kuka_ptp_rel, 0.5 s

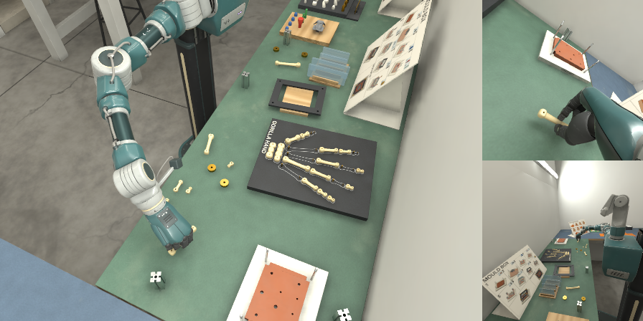R joints 102 82 -117 54 120 -47 -35, 490 -674 42, -1 -1 -100, 100 -8 -1, 0, tips 14 37 124, 16 56 125, 7 44 65, -9 41 58, -21 41 52. Torso joints 656. Base. Camera 845 -866 877, -38 47 -80, 79 62 -1

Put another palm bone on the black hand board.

PTP_REL {A1 6.22, A2 5.02, A3 1.48, A4 27.61, A5 -38.99, A6 -1.48, A7 52.31}
SET_middle({middle_x 0.1, middle_y 1.1, middle_z -2.1})
SET_ring({ring_x -0.9, ring_y 1.2, ring_z -0.9})
SET_little({little_x -0.2, little_y 0.5, little_z -1.1})
